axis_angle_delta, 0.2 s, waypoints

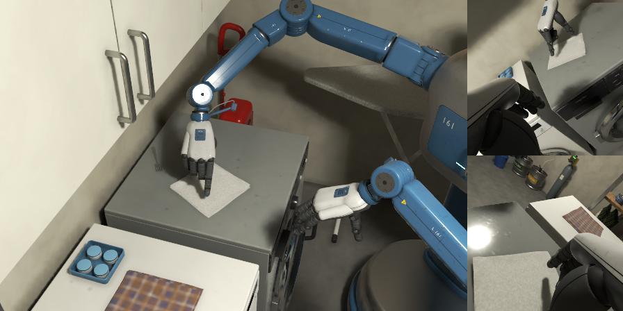R 797 -428 898, 0 2 -100, 46 89 1, 97, tips 21 -16 175, 22 143 178, 9 62 106, -15 57 94, -30 56 85. L 628 19 988, 1 -1 -100, -71 71 -1, 136, tips 21 16 175, 30 -149 177, 6 -149 178, -18 -150 173, -40 -147 146. Camera 1300 740 2044, -35 -68 -64, -89 46 0

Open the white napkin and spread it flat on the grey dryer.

right position: 0.1 0.0 -0.5; rotation: -0.63 0.25 -0.74 1.1; gripper: 9.7; thumb: 0.0 0.0 0.0; index: 0.0 0.5 -0.2; middle: 0.0 0.0 0.0; ring: 0.0 0.0 0.0; little: 0.0 0.0 0.0
left position: -0.1 0.0 0.0; rotation: 0.41 0.45 0.79 0.4
